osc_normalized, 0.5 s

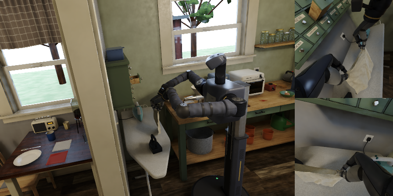R 463 -392 1071, 13 40 -91, 95 -32 0, 0, tips 15 40 125, 16 54 126, 7 45 63, -10 43 56, -22 42 51. L 463 -226 1132, 12 -8 -99, -70 70 -14, 0, tips 15 -40 124, 17 -54 125, 6 -44 67, -10 -42 60, -21 -41 54. Camera 763 1162 1794, -14 -92 -36, -98 19 -10

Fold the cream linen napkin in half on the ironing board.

[0.010, 0.137, -0.004, 0.000, 0.000, 0.000, 1.00, 0.000, 0.000, 0.000, 0.000, 0.000, 0.000, 0.000, 0.000, 0.000, 0.000, 0.000, 0.000, 0.000, 0.000, 0.000, 0.011, 0.139, 0.005, 0.023, 0.074, 0.070, 1.00, 0.000, 0.000, 0.000, 0.000, 0.000, 0.000, 0.000, 0.000, 0.000, 0.000, 0.000, 0.000, 0.000, 0.000, 0.000]
